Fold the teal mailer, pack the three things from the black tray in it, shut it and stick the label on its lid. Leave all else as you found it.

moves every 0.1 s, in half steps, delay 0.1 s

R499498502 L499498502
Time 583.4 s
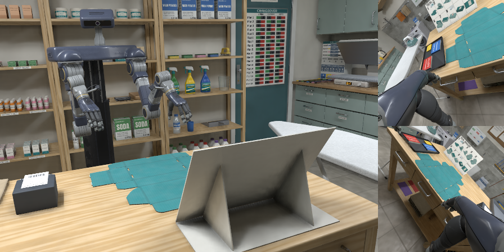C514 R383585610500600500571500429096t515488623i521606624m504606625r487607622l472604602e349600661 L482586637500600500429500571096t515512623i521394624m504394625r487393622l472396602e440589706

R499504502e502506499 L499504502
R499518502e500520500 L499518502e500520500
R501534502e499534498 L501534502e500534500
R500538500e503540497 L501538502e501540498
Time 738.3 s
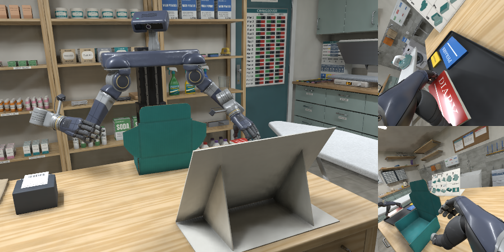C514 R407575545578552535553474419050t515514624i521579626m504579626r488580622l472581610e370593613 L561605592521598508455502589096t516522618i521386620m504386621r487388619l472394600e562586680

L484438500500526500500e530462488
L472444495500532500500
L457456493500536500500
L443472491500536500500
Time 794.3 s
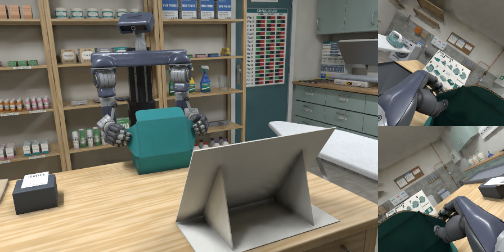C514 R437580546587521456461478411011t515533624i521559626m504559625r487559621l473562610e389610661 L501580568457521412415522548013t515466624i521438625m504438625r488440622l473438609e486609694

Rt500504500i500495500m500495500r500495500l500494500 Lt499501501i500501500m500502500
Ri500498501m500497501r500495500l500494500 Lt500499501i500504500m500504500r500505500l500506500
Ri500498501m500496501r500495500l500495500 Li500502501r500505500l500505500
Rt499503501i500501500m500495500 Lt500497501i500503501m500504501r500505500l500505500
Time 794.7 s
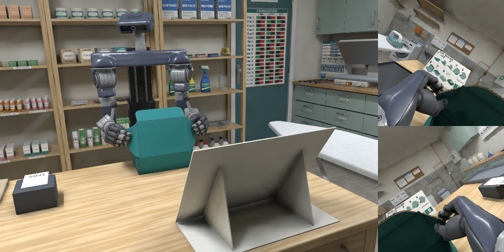C514 R437580546587521456460478411003t515537624i521555626m504555625r487554622l473555610e389610661 L501580567457521412415522547008t515465624i521441625m504442625r488445622l473443609e486609694

Rt500504500 Lt500496500i500504500m500504500
Rt500501499i500498499m500499499l500497500 Lt500496500i500506500m500505500r500501500
Rt501507497i500494499m500499499r501498499 Lt500495500i500506500m500505500
Rt501514494i499491497m500497497r501497499 Lt500497499i500501499m500501499r500501499l500502500
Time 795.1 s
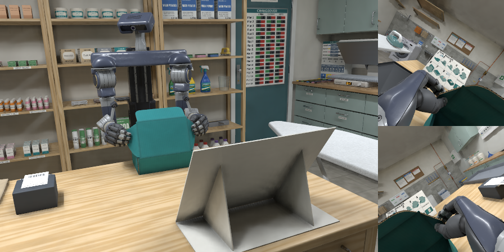C514 R437580546587521456460478411001t515538625i521555625m504553626r487552622l472552610e389610661 L501580567457521412415522547001t515462625i521446626m504447626r487447622l473447609e486609694

Rt501517494i499491497m500496498 Lt501490497i499503498m500501499r500502499
Lt501484493i499506496m500503497r500502499
Lt502483493i499508497
Rm500496498 Lt502483493i500508497m500506497r501503499l500501500
Rr500497498
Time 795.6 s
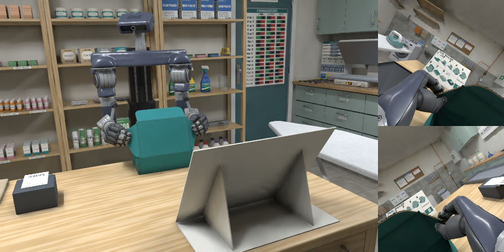C514 R437580546587521456460478411000t515539624i520553625m504553625r488551622l473550610e389610661 L500580567457521412415522547000t515460624i521447625m504447625r487448622l473449609e486609694

Lt501484494
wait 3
R503500503498508501500 L496500501498492499500
R507500504496516499500 L490500501496484499500
R512500507495518497500 L484498500496482499500
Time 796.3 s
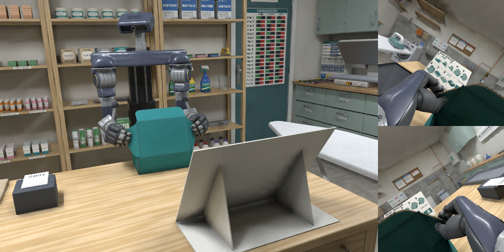C514 R437580546585521452457476413000t515539624i520553625m503553625r487551621l473550610e389610662 L500580567461521410413523544000t515460624i521447625m504447625r488448622l473450609e486609694

R514498506495518497500 L485496498494482500500
R516498504496516499500 L486496495494484500500
R516498504496516499500i500490496r500499500 L486494494493484498500
R516498504497516497500 L486494494493484498500i499510496m500504498
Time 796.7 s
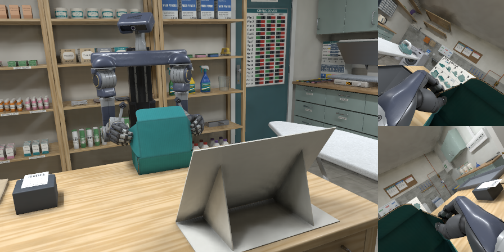C514 R439580546578518440445474420000t516540624i520554626m503552625r487549621l473550610e387610664 L498580567473518405408526530000t516460624i521445625m504448625r488450621l473450609e487609695

R518498505495518497500i499488495m501497499r500501501 L484494494494482500500
R521496507493522498500t499514494r500499500 L480494495494478500500
R522496506491524496500 L476492494491476498500
R525496508491526496500 L474494495491476496500
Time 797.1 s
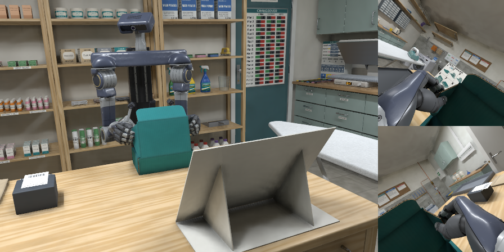C514 R442579547568514428433472431000t516540624i520555626m504552624r487549621l473550610e387610663 L496579565489513401405528514000t516459624i521444626m504448624r488451621l473450609e486610691

R524496510491524496500 L476498494491476496500
R516504520491516498500 L476506504491484498500
R507514531494508500500t498513495m500499500 L479516520494494500500t499485494i499511496m501502499
R500526537 L479524531498500499500
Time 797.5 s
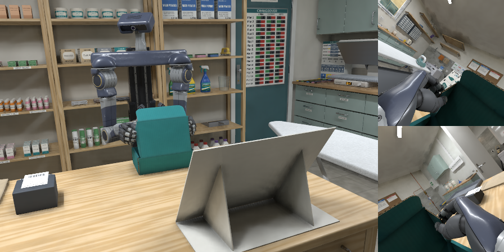C514 R444580549556508417422470445000t516540624i520556626m504552625r487548621l473550610e389610661 L494580565505507400404529497000t517459624i521443626m504448624r488451621l473450609e482609686

R499534540498498499500 L479530535498502499500
R497538536 L482536532498502499500
R498540532498496501500 L484540525499502498500
R500538523 L486538518t499486495m500504499
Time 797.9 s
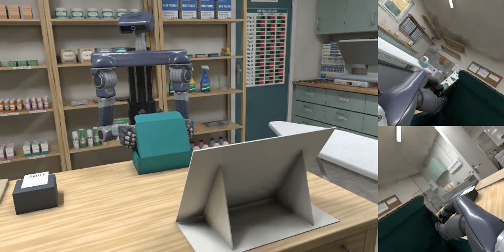C514 R442586556555505417421470446000t516540624i520557626m504553625r487548621l473550610e382609665 L491586573506504400405530495000t516459624i521443626m504447625r488451621l473450609e487610692

R500534516500498500500 L489536513499502498500
R503524512 L491526507
hold
Rl500498499 L495506497504504501500
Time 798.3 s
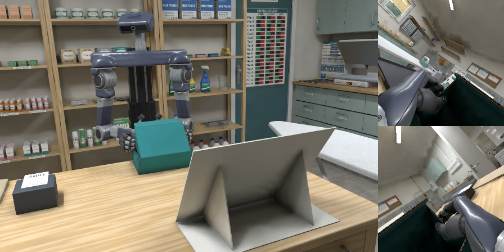C514 R441591559555504417421469447000t515540624i520557626m504553625r487548621l473551610e378609667 L490591575507502400405531494000t516459624i521443626m504447626r488451621l473449609e489609695

hold
hold
R504504501 L495504497t499488495i500511496l500501499
L498502499t499495498i500505498m500502499l500501500
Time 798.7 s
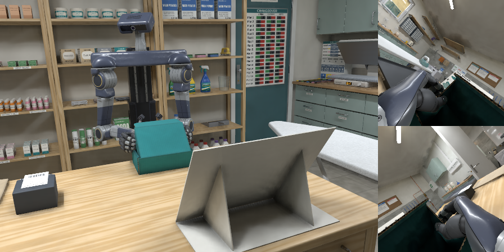C514 R441592559555504417421469446000t515540624i520557626m504553625r487548621l473551610e378609667 L490591575506503400405531495000t516459624i521443626m504447626r488451621l473449609e490609695

R502504499 L497500503t500501500i500499500m500499500r500499500l500499500
L495498512t500502500i499498500m500498500r500498500l500497500
R502504501t499512495i500485494l499499500 L494494531t500503500i499497500m500497500r500496500l500496500
L494490547t500504500i500497500m500496500r500495500l500495500
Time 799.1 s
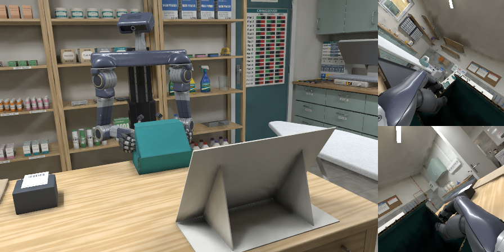C514 R440592558556504417422469446000t515540624i520556626m504553625r487548621l473549609e378609667 L490591577505504400405531496003t516461624i521440626m504445626r488449621l473448609e490609696

L497490557t500510500i500491499m500489499r500490500l500485500
L502490560502500499500t500511500i500493499m500489499r500486501l500486500
L511484555513506494500
L520474549524512489500i500499500m500497500r499492501l500495500
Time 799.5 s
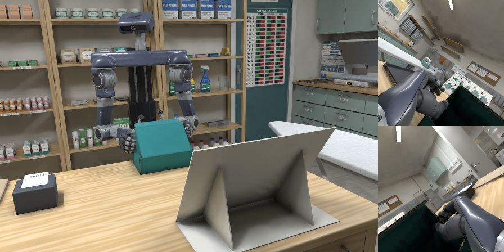C514 R440592559556504417422469446000t515540624i521556626m504552625r487548621l472549609e378609667 L489589589504506400405531498022t516470624i521432625m504434625r488437621l473434609e498608704

L522468544529514486500
L521464540529514486500t500504500i500497500m500497500r500495500l500495500
L511456524529516486500t499512500i500489500m500488500r500489500l500488500
L500446506529516486500t499515500i500486500m500485500r500486500l500485500
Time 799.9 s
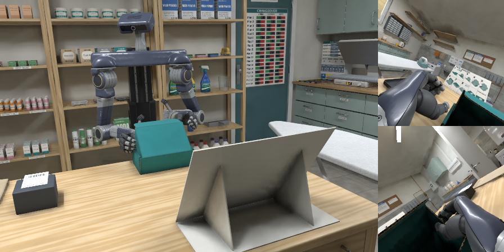C514 R441592559556504417422469446000t515540624i521556626m504552625r487548621l472549609e378609667 L493583598495528404409539516028t515475624i521431625m504431625r488430622l473429609e507603716

L492442492529514486500r500489500
L487444485529514486500t500507500r500494500
L484448480529516486500
L479452477529516486500
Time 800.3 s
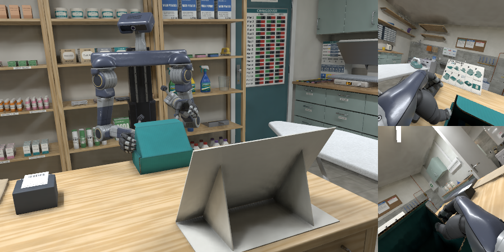C514 R441592559556504417422469446000t515540624i521555626m504552625r487548621l472549609e378609667 L491571596488549414416542535055t515488624i521418625m504418625r487418622l473415609e501606709

L472460474529516486500
L465468470531516483500
L460476468531518483500
L455484467529518486500e418466398
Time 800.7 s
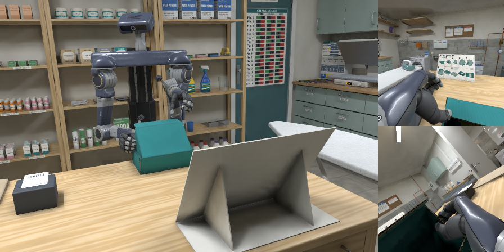C514 R441592559556504417422469446000t515540624i521555626m504552625r487548621l472549609e378609667 L484564590485569429426540554057t515489624i521418625m504417625r487417622l473415609e480609683

L454490467529516486500
Rt498512496i499485494l501500500 L454494469529516486500
L456496469529516486500
L456496469529514486500
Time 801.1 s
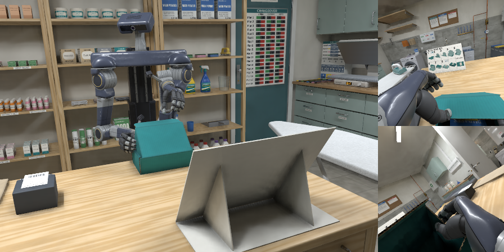C514 R441592559556504417422469446000t515539624i520555626m504552625r487548621l472549609e378609667 L474563583485584448438533572057t515489624i521418625m504417625r487417622l473415609e465601663

L456496469529514486500
L457496471529516486500
L455496471528516488500
L455496471528516488500
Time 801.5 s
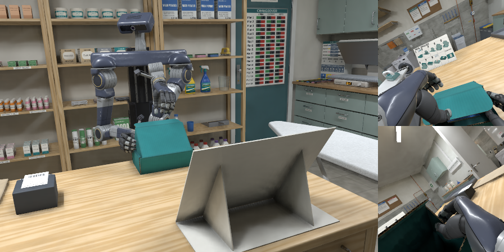C514 R441592559556504417422469446000t515539624i520555626m504552625r487548621l473549609e378609667 L464563577490595471450521584057t515489624i521418625m504417625r487417622l473415609e457590650

L454498469529516486500
L454504467527514486500
L460512468522512490500
L467520470517510493500
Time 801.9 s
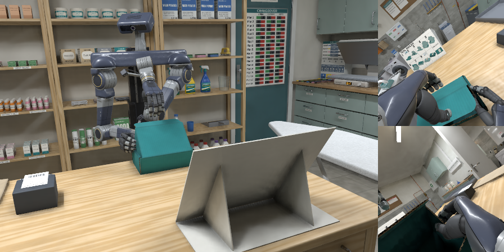C514 R441592559556504417422469446000t515539624i520555626m504552625r487548621l473549609e378609667 L454564570498600493461506592057t515489624i521418625m504417625r487417622l473415609e453579641

L474524472509506495500
L477528477
L487528489501500502500
Rm500499500 L498530499503500503500
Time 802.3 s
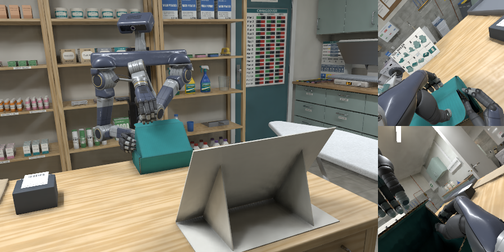C514 R441592559556504417422469446000t515539624i520555626m504552625r487548621l473549609e378609667 L449569564501600500465500594057t515489624i521418625m504417625r487417622l473415609e452576639

L502524506501500502500
L502518508496500499500
L502510506
hold
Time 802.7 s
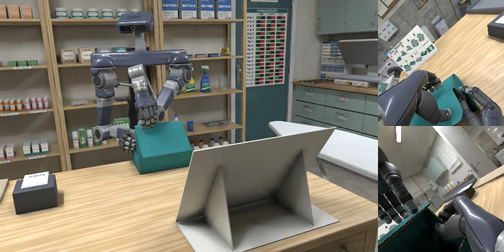C514 R440592559556504417422469446000t515539624i520554626m504552625r487548621l473549609e378609668 L448574565500600499465501594056t515489624i521418625m504417625r487417622l473415609e452579642

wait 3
L503500503
L505500503
hold
hold
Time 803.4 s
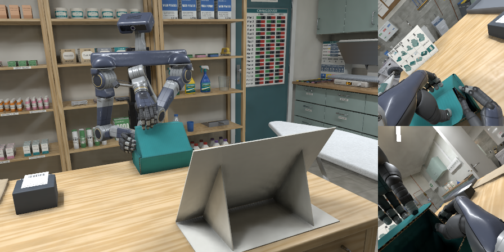C514 R440592559556504417422470446000t515539624i520554625m504552625r487548621l473549609e378609668 L449574565500600499465501594056t515489624i521418625m504417625r487417622l473415609e453580642

Lt499499501
hold
Rt499506498i500493498m500501500
R500498500t500501500i500499500m500500501
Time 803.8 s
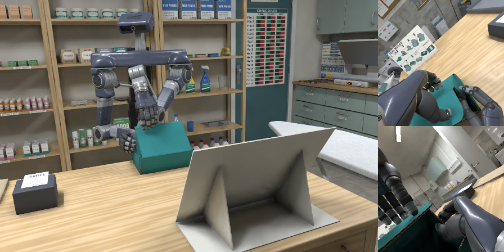C514 R440592559556504417422470446000t515539624i520554626m504552625r487548621l473549609e378609668 L449574565500600499465501594056t515489625i521418625m504417625r487417622l473415609e453580642

R497496503t500498500i500501500m500502500r500502500l500502500
R494492508t500497500i500503500m500503500r500503500l500503500 Lt499500499
R489490520t500497499i500505499m500504499r500505500l500505500
R480490534t500493500i500508500m500510500r500513501l500512500
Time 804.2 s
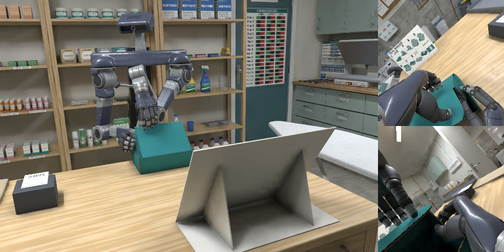C514 R440591559556505417422469445005t515535625i520556626m504554625r487550621l473551609e377609668 L449575565500600499465501594056t515489625i521418625m504417625r487417622l473415609e453580642

R473490545t500489500i500510500m500511500r500511500l499517500e450488516
R468488548t500489499m500511500r500513501
R465490532501492504500t500494499i501504500m500506500r500508500l500508500
R465492501505480509500t500500499l500503500
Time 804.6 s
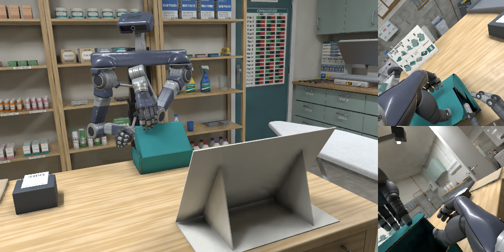C514 R433589568557505418423469445027t515524624i520566626m504566625r487564621l472568609e367606672 L449575565500600499465501594056t515489624i521418625m504417625r487417622l473415609e453580642

R461494480506470515500t500503501
R458494474507468517500
R459496472507468517500
R461498473509468516500t500501500e472488495
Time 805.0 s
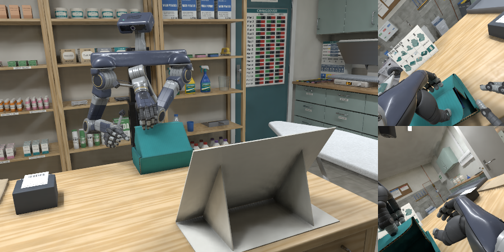C514 R425589564572516432440465428026t515526625i521567626m504567625r487568621l473569609e359602678 L449575565500600499465501594056t514489624i521418625m504417625r487417622l473415609e453580642

R471496477506474513500e453486474
R487490489e483496484
Re518508505
Re528510511 Lt501500500
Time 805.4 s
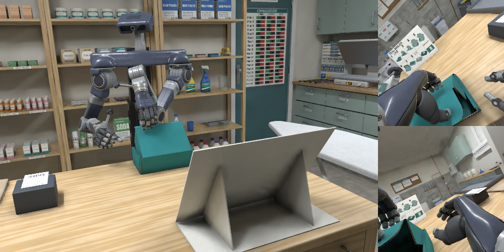C514 R420589561580524444454463419026t515527625i521567626m504567625r487568621l473569609e353600676 L449575565500600499465501594056t514489624i521418625m504417625r487417622l473415609e453580642

Re523508508
Re518506505 Lt501500501
R500500500e516506504
Re513504503
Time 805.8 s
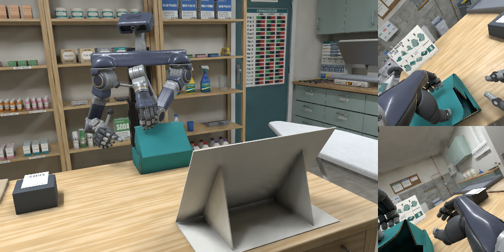C514 R420588561579523444454463419026t515527625i521567626m504567625r487568621l473569609e358601679 L449574565500600499465501594056t515489624i521418625m504417625r487417622l473415609e453580642

Re511504503
Re511504503 Lt501500500
Re509504504
Re509502502
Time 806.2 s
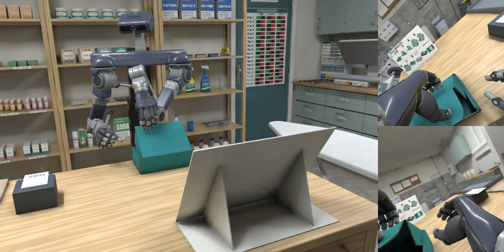C514 R420588560579523444454464419026t515527625i521567626m504567625r487568621l473569609e361602680 L449575565500600499465501594056t515489625i521418625m504417625r487417622l473415609e453580642

Re509502502 Lt501500499
Re511502503
Re511504503
Re511504501
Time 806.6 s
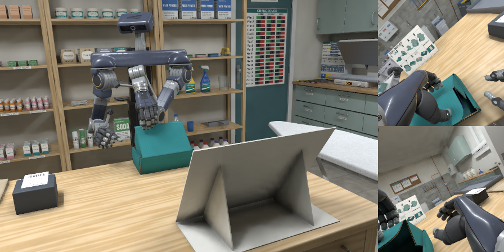C514 R420588560579523444454464419026t515527625i521567626m504567625r487568621l473569609e363603681 L449575565500600499465501594056t515489624i521418625m504417625r487417622l473415609e453580642

Re511504503
Re513502503
Re516504504
Re518504503
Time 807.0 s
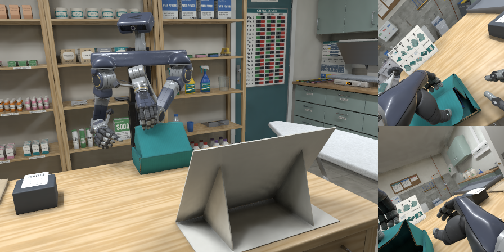C514 R420588560579523444454464419026t515527625i521567626m504567625r487568621l473569609e365603681 L449575565500600499465501594056t515489624i521418625m504417625r487417622l473415609e453580642

Re520504505
R498500492501492504500t500491500i500509500m500509500r500509500l500509500e511506489
R496500476505484509500t500483500i500517500m500517500r501512501l500517500e511512464 Lt500500501
R495498468506476513500t500476500i500524500m500524500r500519501l499520499e534520449
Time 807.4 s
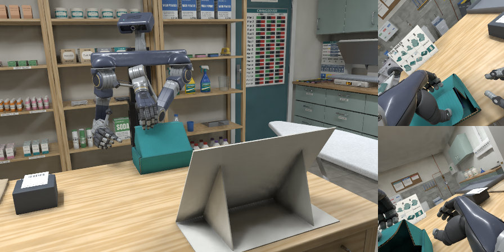C514 R420589559581526447458463417034t515523625i521571626m504572625r487572621l472574610e369604681 L449574565500600499465501594056t516489624i521418625m504417625r487417622l473415609e453580642

R501502465506474513500t500475500i500525500m500519501r500524500l500520496e578526437
R508508462506474513500m500516500r500520499
R515512463506472515500l501508497e650508398
R518512462507468517500l500504498e637488379
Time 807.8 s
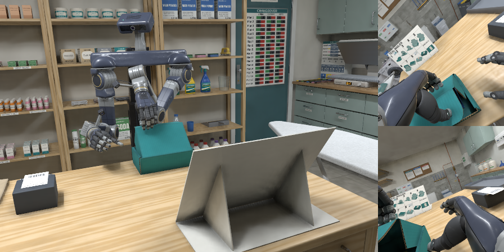C514 R420590551587536465478464409087t515496625i521599626m504596626r488597622l472597606e385609668 L449575565500600499465501594056t515489625i521418625m504417625r487417622l473415609e453580642

R518508460507468517500
R518508460509468516500
R518508462509466518500 Lt499500499
R520506461507466519500
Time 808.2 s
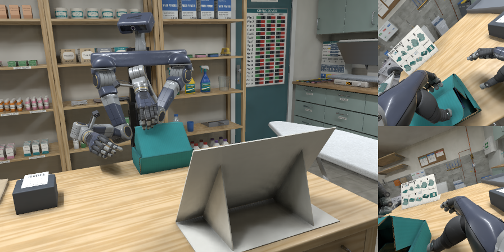C514 R424594542588547489505469405090t515494625i521600626m504599626r488600621l473598605e407604642 L449575565500600499465501594056t516489625i521418625m504417625r487417622l473415609e453580642

R524506460507468517500
R527508461507470517500
R527510463507470519500 Lt499499500
R533512468507468519500
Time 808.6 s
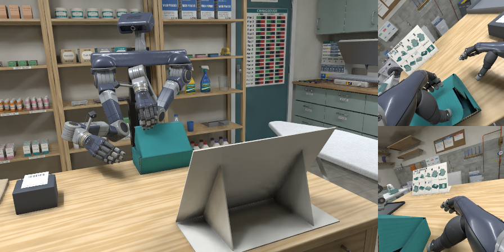C514 R429596534580558514533476409090t515494625i521600626m504599626r488600621l473598605e408595621 L449575565500600499465501594057t515489624i521418625m504417625r487417622l473415609e453580642

R536514480507468517500
R539514498507470517500
R542512509507470517500
R542510515507468517500
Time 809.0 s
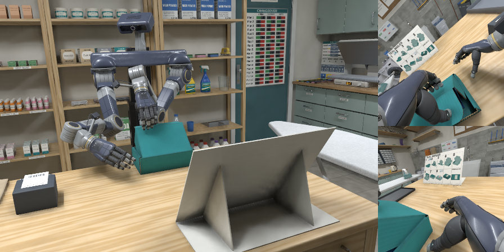C514 R437600532566566536557487419090t515494625i521600626m504599626r488600621l473598605e404585608 L449575565500600499465501594057t515489624i521418625m504417625r487417622l473415609e453580642

R539510522507468517500
R538508525507468517500
R537506527506472515500 Lt500499501
R534508526505478511500
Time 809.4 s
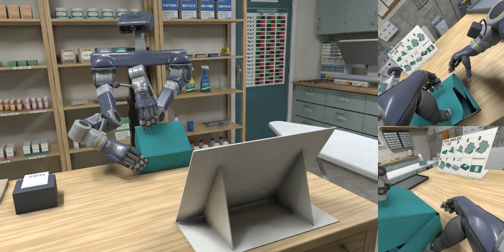C514 R444602537546571553576499435090t515494625i521600626m504599626r488600621l473598605e404577601 L449575565500600499465501594056t515489624i521418625m504417625r487417622l473415609e453580642

R524506520502486508500
R511502511
R504498505500500500500
hold
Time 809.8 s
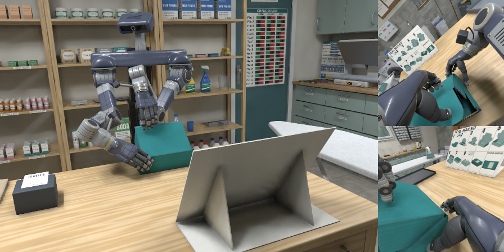C514 R448604540538572558581504442090t515494625i521600626m504599626r488600621l473598605e406574600 L449575565500600499465501594056t515489625i521418625m504417625r487417622l473415609e453580642

Lt500500499
hold
hold
R505498503
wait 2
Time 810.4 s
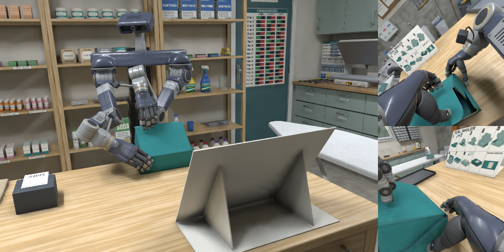C514 R448604540538572558581504442090t515494625i521600626m504599626r488600621l473598605e406574600 L449575565500600499465501594056t515489624i521418625m504417625r487417622l473415609e453580642

hold
R497498511500502500500 L503508503504500501500t500505500i500495500m500495500r500495500l499495500
R495500518 L506516507507498502500t500503500i500497500m500497500r500497500l500497500
R496500516500502500500 L505520509496498499500t500504500
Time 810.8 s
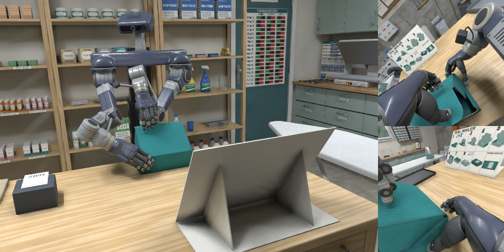C514 R448604541539572558581504441090t515494625i521600626m504599626r488600621l473598605e406575601 L449575565500600501465499594057t515489624i521417625m504417625r487416622l473414609e453580642

R499498511 L501522512479500493500t500499500r500503500l500504500
R500498508 L497524513470500488500t500492500i500503500m500501500l499501499
R502498508 L495522514468500488500t500485500i500506500m500503500r500505500l499502499
Ri500499500 L498518509473500491500t501476498i500511500m500506500
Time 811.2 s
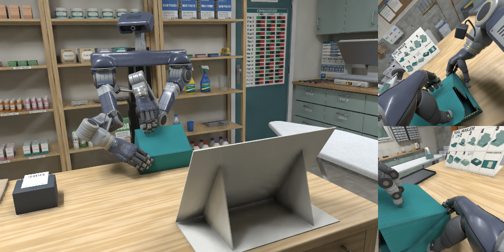C514 R447604543539572558580504440090t515494625i521600626m504599626r488600621l473598605e407578603 L449580566504599489465511593062t516492624i521415625m504414625r487416622l473417611e455587648

R502500506i500498500 L501514504477500492500t502467493i500516498m500510499r500503500l499501498
Ri501497500 L501512502479500491500t502474494m500509499r500505500l499503499
R502500506 L501514504479500491500t499506501i500499500m500503500r500504500l500501500
R502498508i501496501 L501518504475500490500t499508502i500501500m500499500r500507500l500506500
